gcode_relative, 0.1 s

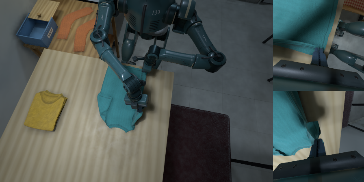R 605 118 117, 26 29 -92, -8 96 28, 3. L 329 73 52, 1 -17 -99, -100 -9 0, 2. Base. Camera 774 118 884, -33 -6 -94, -28 96 4

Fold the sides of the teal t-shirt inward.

T1 G91 G1 X0.1 Y-3.8 Z-0.5 A0.3 B0.1 C0.1 S0.0
T2 G91 G1 X0.0 Y0.0 Z0.0 A0.0 B0.0 C0.0 S0.0
